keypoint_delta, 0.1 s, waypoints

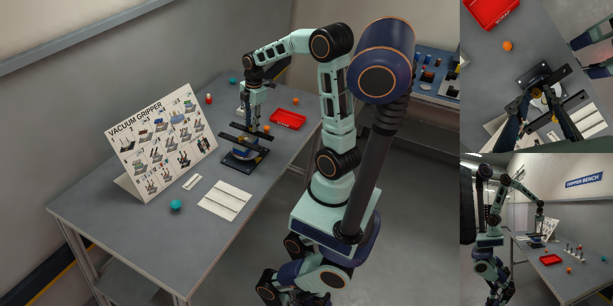R 87 860 1172, 0 100 0, 59 0 -80, 35. Base. Camera 1857, 0 65 76, 100 0 0

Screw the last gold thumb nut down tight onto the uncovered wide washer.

R500500499483500479518500522 B500500500
